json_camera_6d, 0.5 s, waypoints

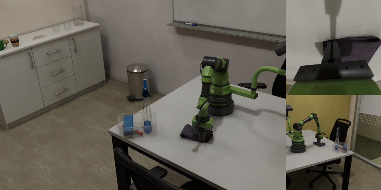R 296 209 1605, 6 89 46, -93 -11 35, 3. Camera 960, -6 -89 -46
{"arm": {"position": [0.296, 0.209, 1.605], "rotation": [-0.362, 0.446, -0.819, -0.930, -0.113, 0.349], "gripper": 0.003}}

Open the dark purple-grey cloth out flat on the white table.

{"arm": {"position": [0.290, 0.184, 1.597], "rotation": [-0.362, 0.446, -0.819, -0.930, -0.113, 0.349], "gripper": 0.003}}
